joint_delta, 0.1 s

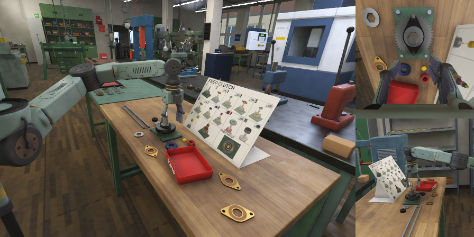R joints -55 108 85 83 72 96 -123, 777 116 957, 0 -1 -100, 100 6 0, 68. Torso joints 619. Base. Camera 406 -575 1304, 46 80 -39, 87 -49 4

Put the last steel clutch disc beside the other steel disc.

R466491507489511498547500 B500500500
